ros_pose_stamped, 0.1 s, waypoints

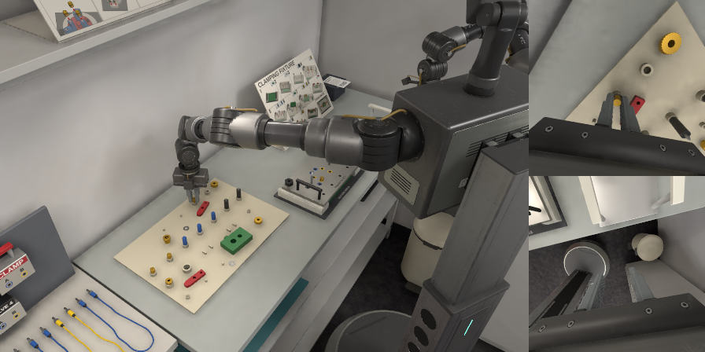R 427 -252 201, 0 0 -100, 50 -87 0, 44. L 561 580 35, 0 0 -100, -50 -86 0, 13. Base. Camera -552 832 1043, 70 -33 -63, -43 -90 0
right_pose: {position: {x: 0.4275, y: -0.2521, z: 0.2005}, orientation: {x: 0.966, y: 0.258, z: -0.001, w: 0.001}}
right_gripper: {position: 0.0438}
left_pose: {position: {x: 0.5609, y: 0.5798, z: 0.0348}, orientation: {x: 0.966, y: -0.260, z: 0.001, w: 0.000}}
left_gripper: {position: 0.0128}
base: {forward: 0.0000, left: 0.0000, turn_left: 0.000}

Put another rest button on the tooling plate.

right_pose: {position: {x: 0.4274, y: -0.2518, z: 0.2006}, orientation: {x: 0.966, y: 0.258, z: -0.003, w: 0.002}}
left_pose: {position: {x: 0.5607, y: 0.5790, z: 0.0471}, orientation: {x: 0.966, y: -0.260, z: 0.002, w: -0.001}}
left_gripper: {position: 0.0000}
base: {forward: -0.0001, left: 0.0000, turn_left: 0.001}
